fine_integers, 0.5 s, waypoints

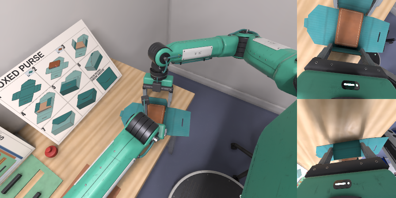R 487 -210 34, -12 34 -93, -94 -35 -1, 90. L 443 -89 32, 14 -38 -91, -94 -35 0, 91. Base. Camera 275 134 645, 34 -46 -82, -85 -52 -6
48722,-20965,3359,-23754,16495,4384,9025,44276,-8900,3182,23504,-16310,5012,9053,0,0,0

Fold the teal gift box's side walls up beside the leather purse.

48523,-20404,3152,-23756,16521,4358,8841,44189,-8650,3080,23488,-16386,4966,8833,-6,17,4
